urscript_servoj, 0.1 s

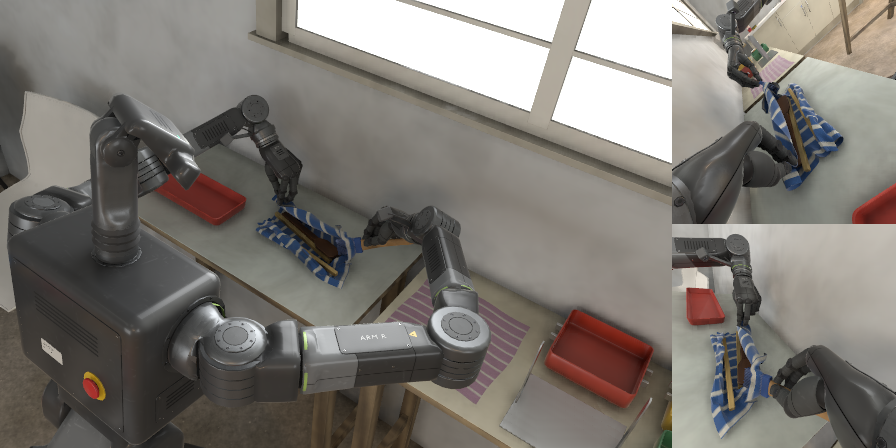R joints 96 48 -91 85 121 -44 -12, 588 -137 868, -16 42 -89, 77 62 16, 0, tips 25 43 122, 25 58 126, 6 50 124, -11 44 56, -22 41 50. L joints 80 22 -47 51 92 -93 -73, 619 147 833, 0 -6 -100, 10 99 -6, 0, tips 13 -46 124, 25 -52 126, 7 -56 128, -10 -43 56, -22 -42 51. Torso joints 182. Base. Camera -319 -608 1757, 65 41 -64, 58 -81 7
servoj([1.6773, 0.8460, -1.5800, 1.4770, 2.1096, -0.7593, -0.2023]) # right
rq_move(255) # right
set_thumb([0.025, 0.043, 0.122]) # right
set_index([0.025, 0.058, 0.126]) # right
set_middle([0.006, 0.050, 0.124]) # right
set_ring([-0.011, 0.044, 0.056]) # right
set_little([-0.022, 0.041, 0.050]) # right
servoj([1.3966, 0.3871, -0.8116, 0.8911, 1.6036, -1.6224, -1.2672]) # left
rq_move(255) # left
set_thumb([0.013, -0.046, 0.124]) # left
set_index([0.025, -0.052, 0.126]) # left
set_middle([0.007, -0.056, 0.128]) # left
set_ring([-0.010, -0.043, 0.056]) # left
set_little([-0.022, -0.042, 0.051]) # left
set_torso([0.182])
set_base([0.000, 0.000, 0.0000])

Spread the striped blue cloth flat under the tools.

servoj([1.6702, 0.8257, -1.5489, 1.4497, 2.1160, -0.8159, -0.3203]) # right
set_thumb([0.021, 0.072, 0.104]) # right
set_index([0.019, 0.035, 0.115]) # right
set_middle([0.005, 0.036, 0.114]) # right
set_ring([-0.011, 0.044, 0.055]) # right
set_little([-0.021, 0.041, 0.051]) # right
servoj([1.3949, 0.3895, -0.8109, 0.8997, 1.6036, -1.6228, -1.2620]) # left
set_thumb([0.020, -0.083, 0.101]) # left
set_index([0.017, -0.028, 0.114]) # left
set_middle([0.004, -0.030, 0.112]) # left
set_ring([-0.010, -0.042, 0.056]) # left
set_base([0.000, 0.000, -0.0001])
